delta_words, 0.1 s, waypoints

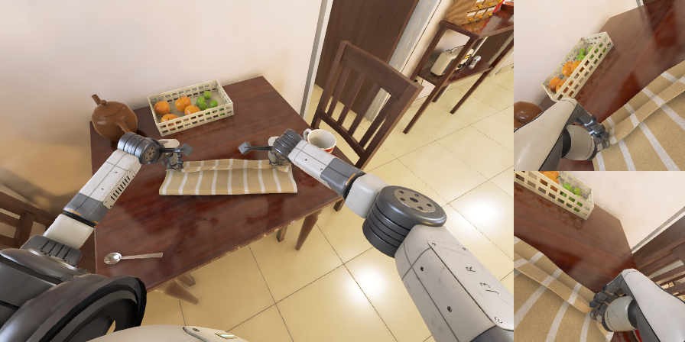R 56 558 450, 0 100 1, -1 -1 100, 0, tips 14 41 125, 23 54 127, 4 53 126, -13 47 121, -28 49 109. L -255 559 440, 0 100 -1, 1 -1 -100, 0, tips 16 -41 125, 22 -52 126, 7 -52 126, -13 -47 122, -28 -49 110. Camera 596, 0 80 60, 100 0 0

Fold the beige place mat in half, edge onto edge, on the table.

R up 2 tipnear 1t504527487i497485493m501493496r500505501l499504500 L up 4 tipaway 0t502472486i498515493m498507495r500495500l499495500
